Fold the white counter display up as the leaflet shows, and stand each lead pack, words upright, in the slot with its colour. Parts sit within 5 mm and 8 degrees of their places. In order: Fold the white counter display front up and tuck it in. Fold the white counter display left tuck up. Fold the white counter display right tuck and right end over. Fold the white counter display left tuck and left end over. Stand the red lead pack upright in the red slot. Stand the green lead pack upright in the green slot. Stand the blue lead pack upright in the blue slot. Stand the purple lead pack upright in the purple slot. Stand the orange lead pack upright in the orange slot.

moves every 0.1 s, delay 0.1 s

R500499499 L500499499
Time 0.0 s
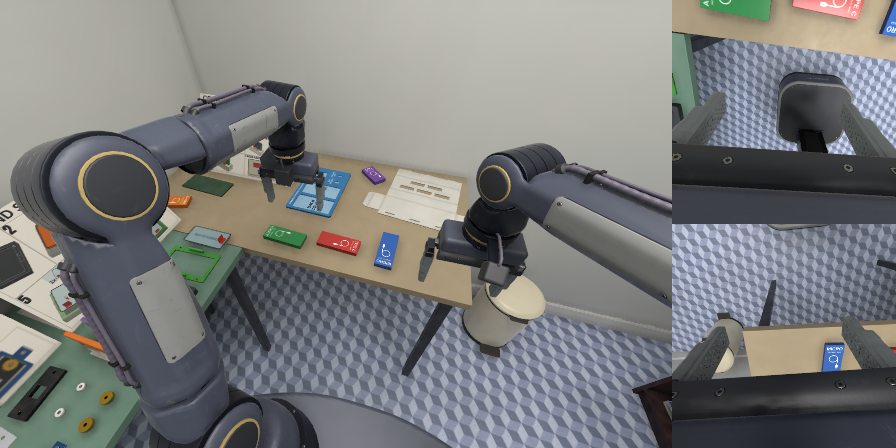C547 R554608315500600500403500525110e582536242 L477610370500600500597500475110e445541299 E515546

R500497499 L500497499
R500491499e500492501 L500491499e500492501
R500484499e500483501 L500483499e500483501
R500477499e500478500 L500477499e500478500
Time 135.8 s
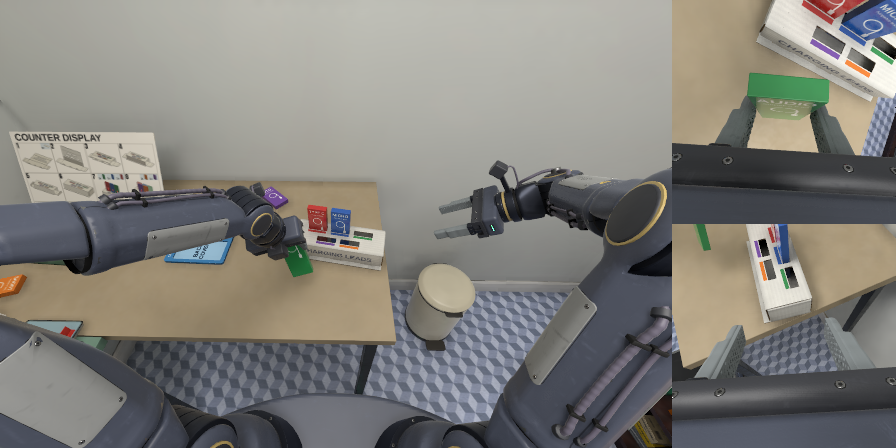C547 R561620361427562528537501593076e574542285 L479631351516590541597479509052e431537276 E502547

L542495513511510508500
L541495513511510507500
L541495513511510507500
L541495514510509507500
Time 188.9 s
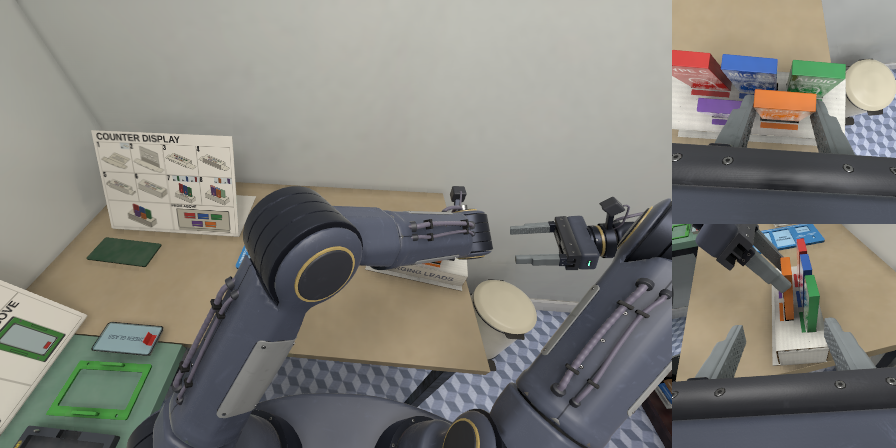C547 R600623347412539525528500596076e595559294 L564633358516579559596500474052e492553290 E502547

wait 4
L498498499
hold
hold
hold
L499500499
L499501499
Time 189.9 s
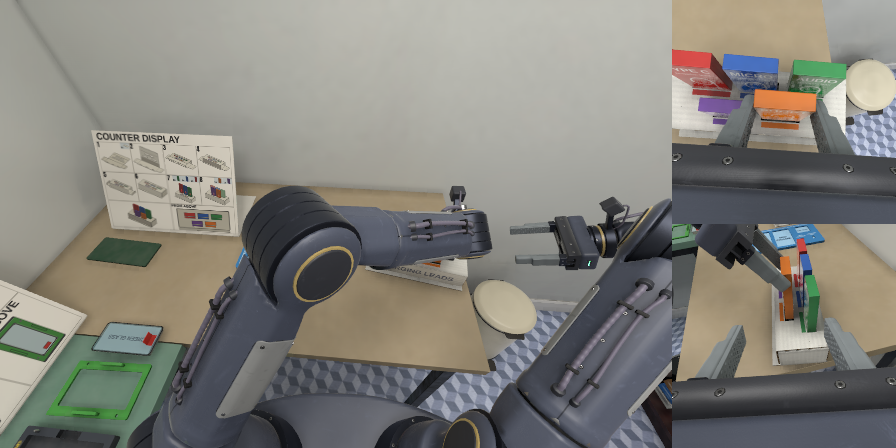C547 R600623347412539525528500596076e595559294 L564633358516579559596500474052e492552290 E502547

L498502498
L498502498
L499502499
L500502499
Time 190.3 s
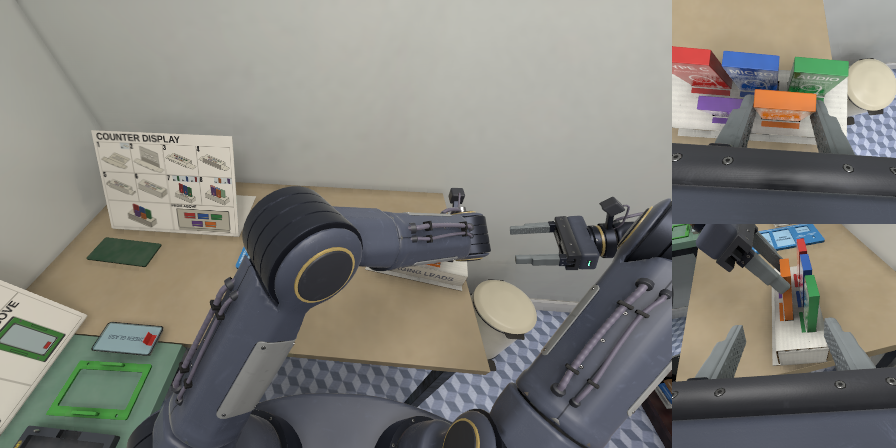C547 R600623347412539525528500596076e595559294 L564635358516579559596500474052e492553290 E502547

L499502499
L499502499
L499504499
L499504499
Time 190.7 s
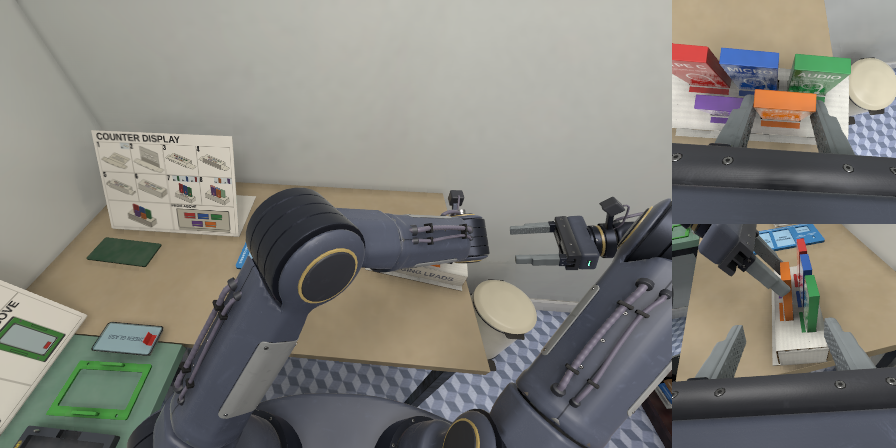C547 R600623347412539525528500596076e595559294 L564636358516579559597500474052e493553290 E502547

L499504499
L499505499
L499505499
L499505499
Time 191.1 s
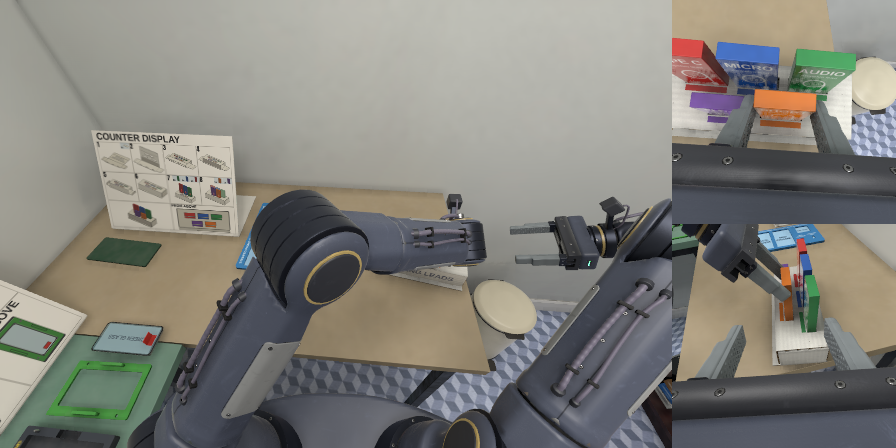C547 R600623347412539525528500596076e595559294 L564639358516579559597500474052e494554290 E502547

L499505499
L499505499
L499505499
L499504499
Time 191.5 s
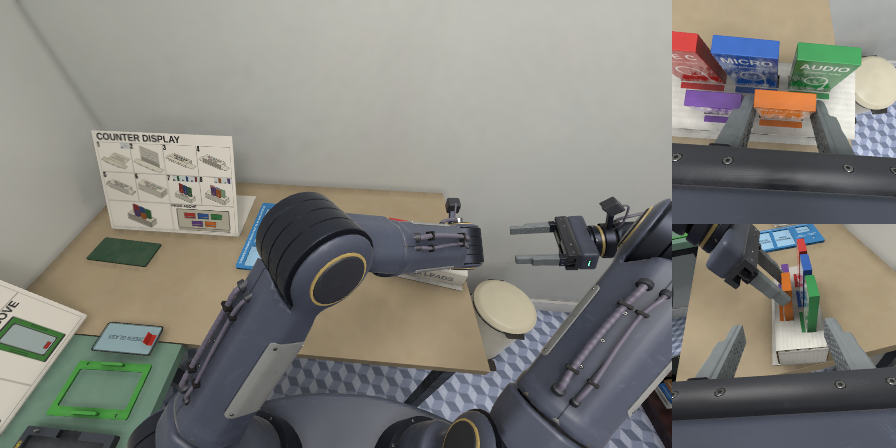C547 R600623347412539525528500596076e595559294 L564641358516579559596500474052e495555290 E502547

L499504499
L499505499
L499505499
L499505499
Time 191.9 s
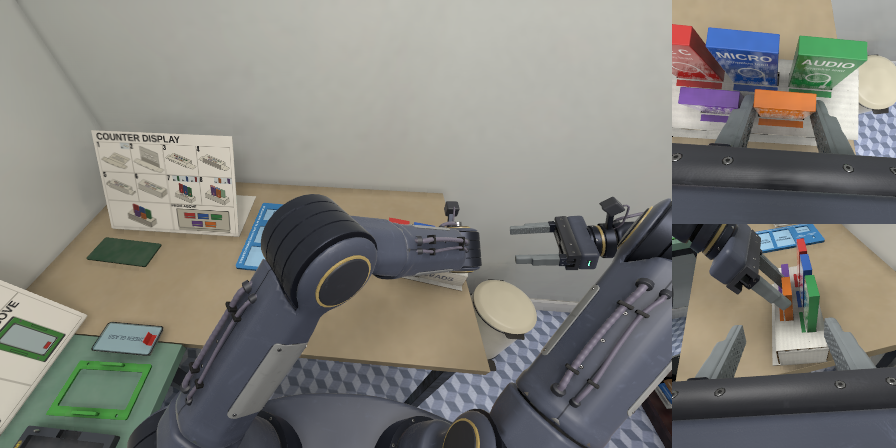C547 R600623347412539525528500596076e595559294 L564644358516579559596500474052e496556290 E502547

L499505499
L499503499
L499502499
L499502499
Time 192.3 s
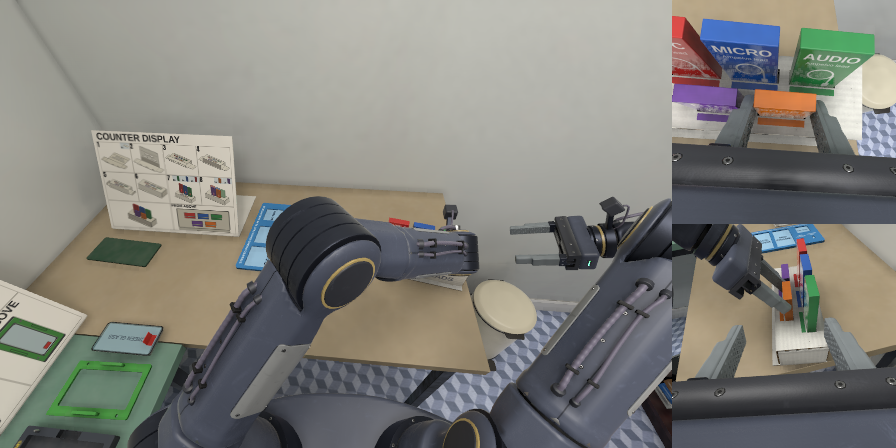C547 R600623347412539525528500596076e595559294 L564646358516579559597500474052e497556290 E502547

L499501499
L499501499
L499501499
L499501499
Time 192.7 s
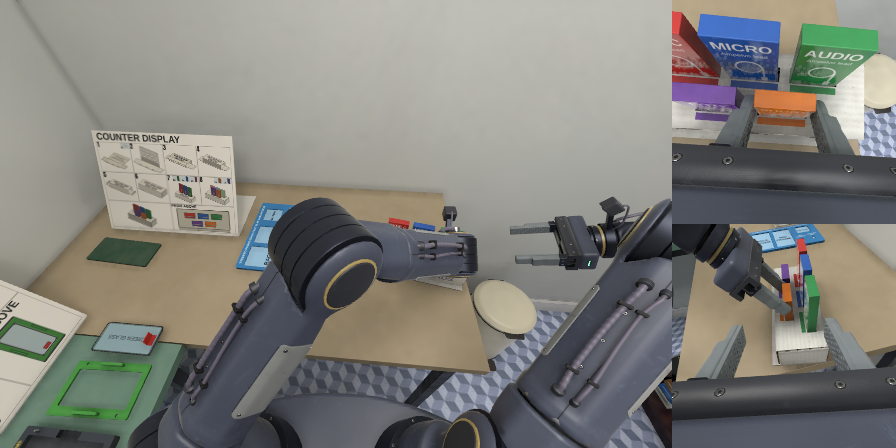C547 R600623347412539525528500596076e595559294 L564647358516579559597500474052e497557290 E502547

L499502499
L499503499
L499499499
hold
hold
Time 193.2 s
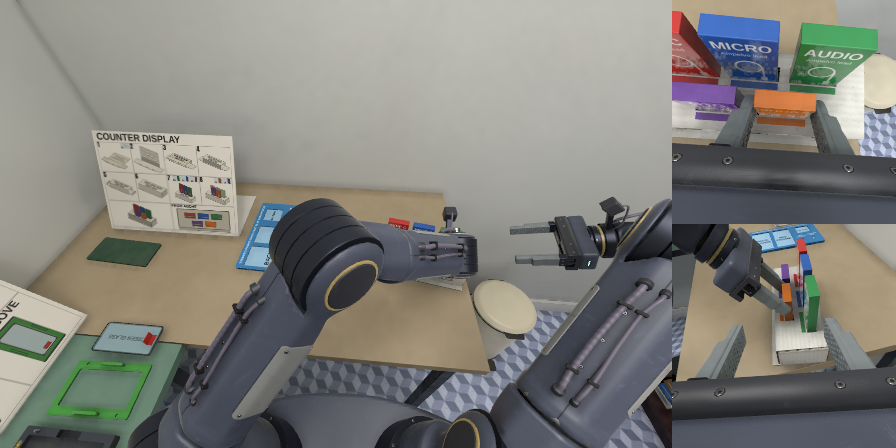C547 R600623347412539525528500596076e595559294 L564647358516579559596500474052e497557290 E502547

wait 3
L499499500500500500514
L499499500500500500505
hold
hold
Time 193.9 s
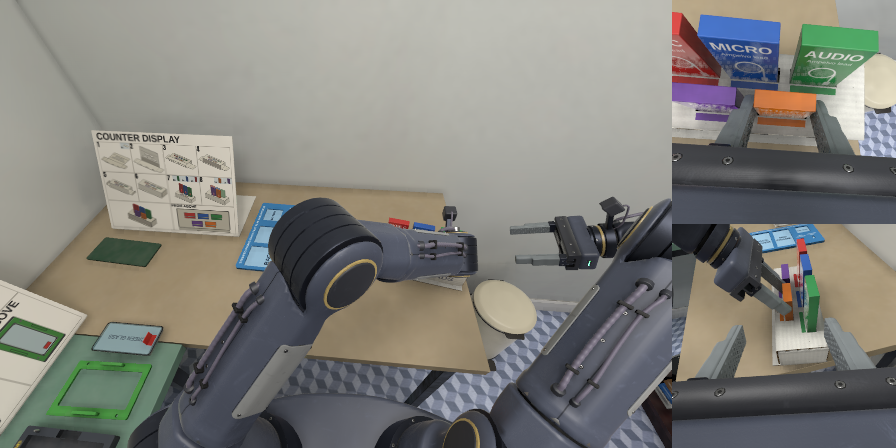C547 R600623347412539525528500596076e595559294 L564647358516579559597500474052e497557290 E502547

hold
L499499499500500500495
hold
hold
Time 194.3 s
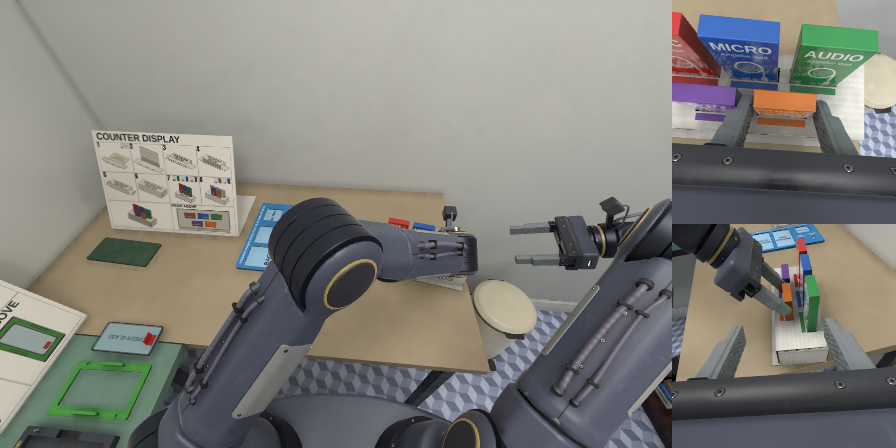C547 R600623347412539525528500596076e595559294 L564646358516579559596500474058e497557291 E502547

L499498498500500500496
L498496497
L497493495
L497491492
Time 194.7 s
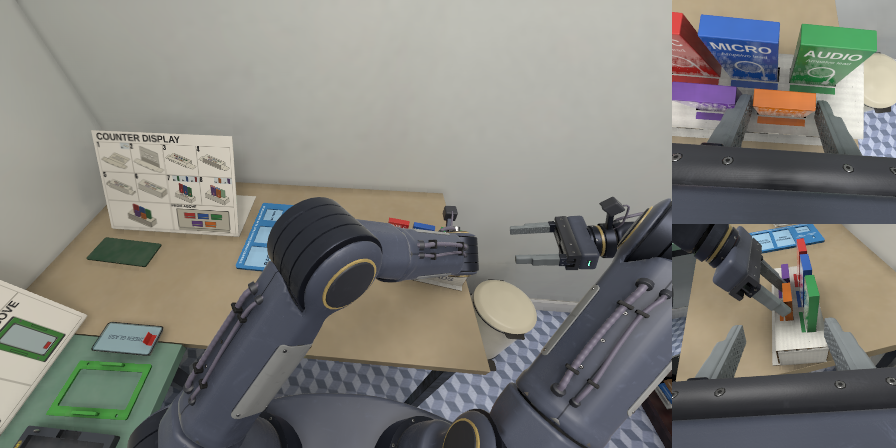C547 R600623347412539525528500596076e595559294 L564646357516579559596500474057e497556290 E502547

L497488490
L497486489
L496483488
L495482486
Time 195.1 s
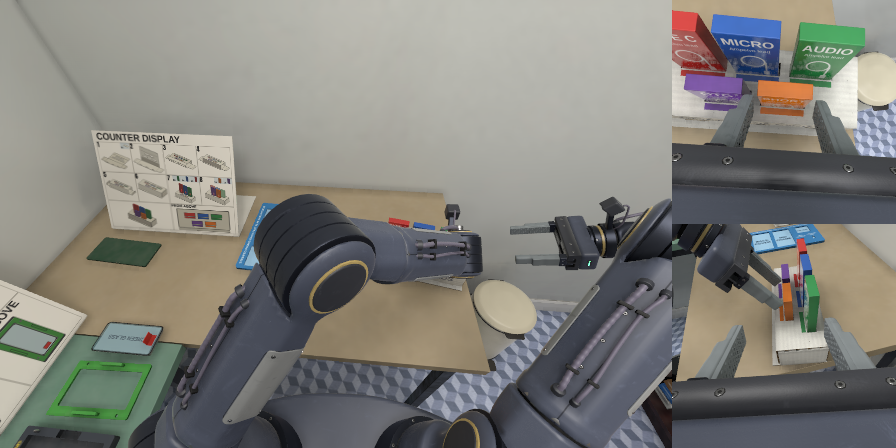C547 R600623347412539525528500596076e595559294 L563640353516579559596500474057e494552287 E502547

L489480484499502501540
L477480482497506502540
L466482483496509504540
L463486487495510504540
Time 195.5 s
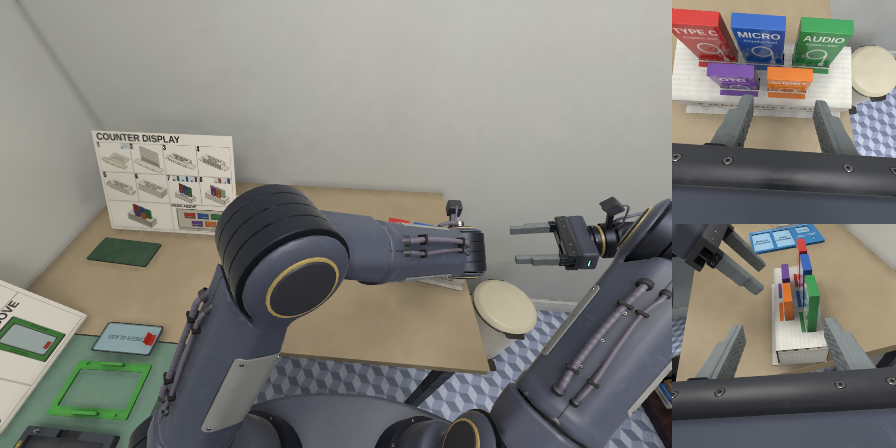C547 R600623347412539525528500596076e595559294 L556632346518581556595501468068e481544284 E502547

L465490491495511504534
L465493494495511504500
L465494495495510504500
L465495495495510504500
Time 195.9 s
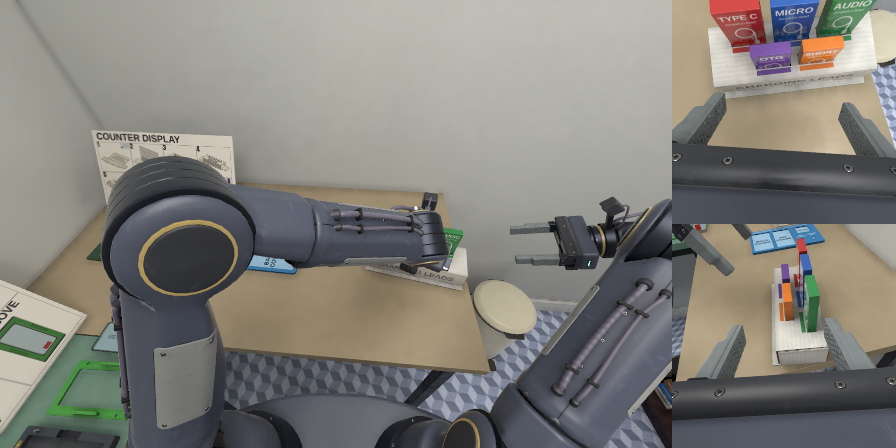C547 R600623347412539525528500596076e596560294 L541628343521586547588504453110e465539285 E502547

L464496496495511504500
L465497497496511503500
L465497498496511502500
L466497498495511502500
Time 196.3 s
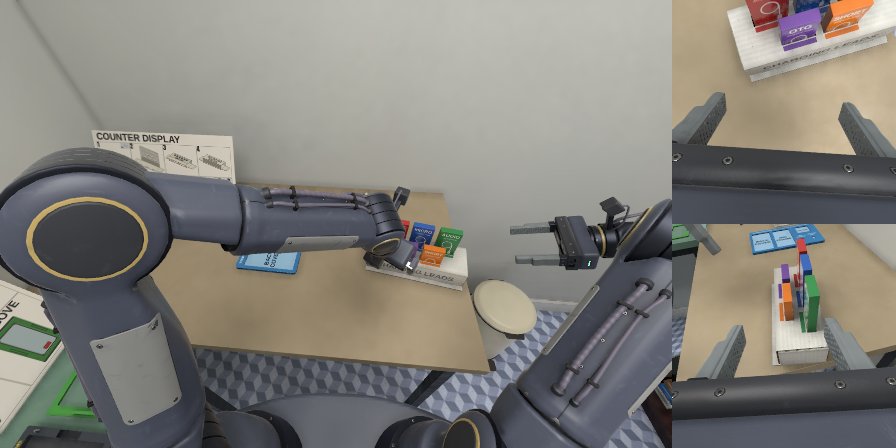C547 R600623347412539525528500596076e596560294 L526627342524590537579505438110e449538285 E502547

L465498498495512503500
L466498498496512502500
L465498498496512502500
L465498498496511502500
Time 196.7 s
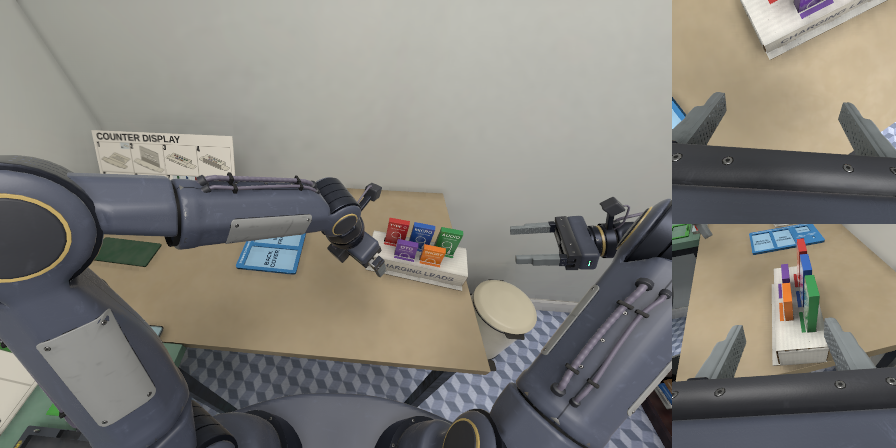C547 R601623347412539525528500596076e596560294 L511626341527593527566502425110e436538283 E502547

L471498498497509501500
L485499498498505500500
hold
hold
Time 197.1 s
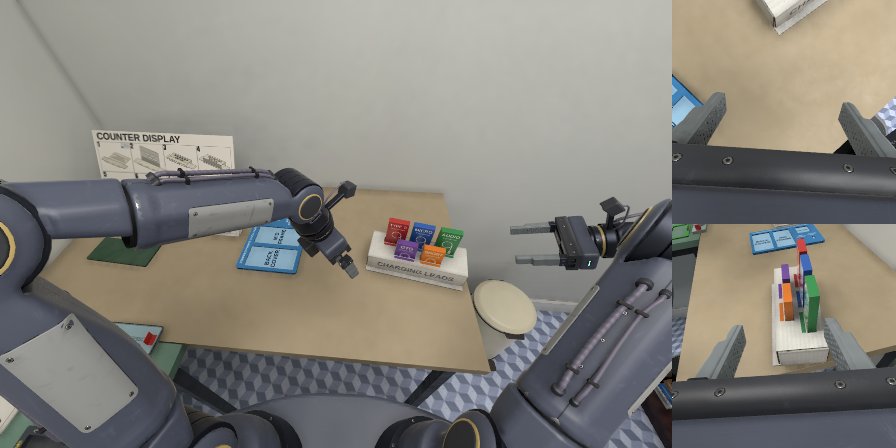C547 R601622347412539525528500596076e596560294 L502625341529594520558500418110e431539281 E502547

hold
hold
hold
hold
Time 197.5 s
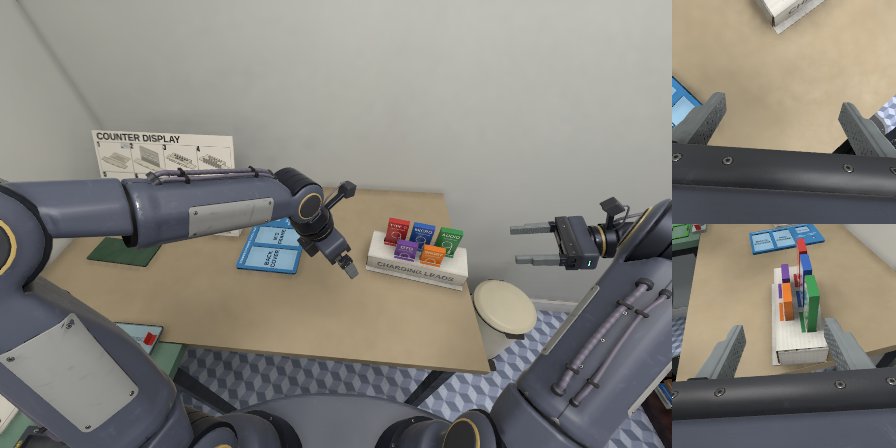C547 R601623347412539525528500596076e596560294 L502625341528594520558500418110e431539281 E502547

hold
hold
hold
hold
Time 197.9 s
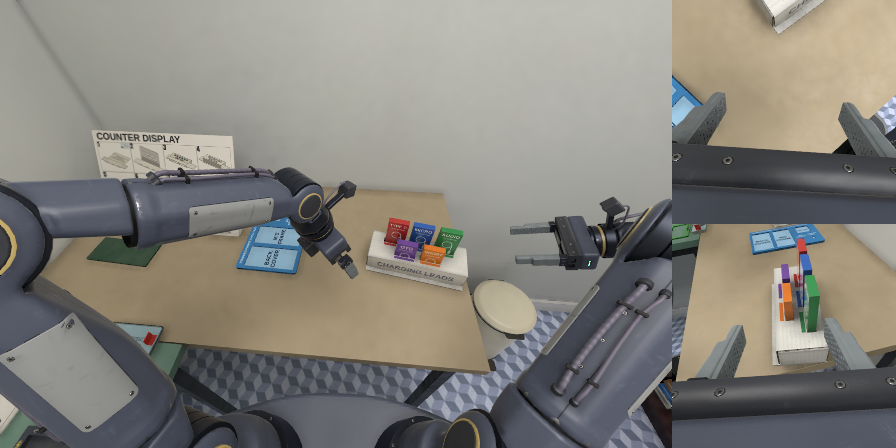C547 R601623347412539525528500596076e596560294 L502625341528594520558500419110e431539281 E502547

hold
hold
hold
hold
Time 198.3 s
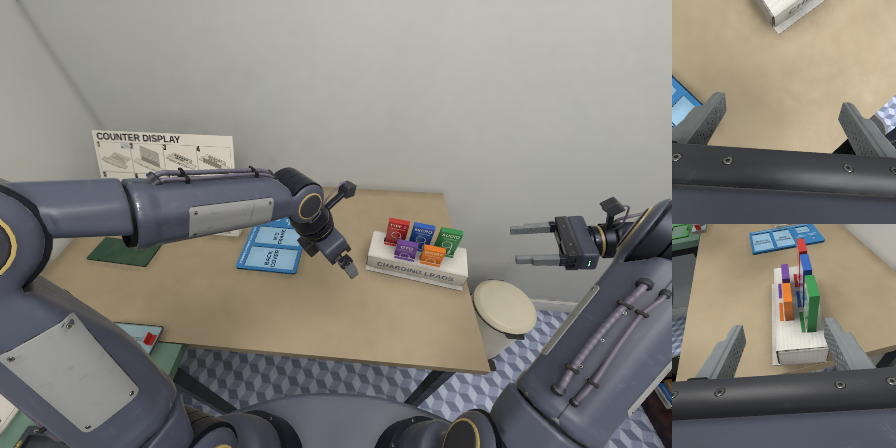C547 R601623347412539525528500596076e596560294 L502625341528594520558500419110e431539281 E502547

done
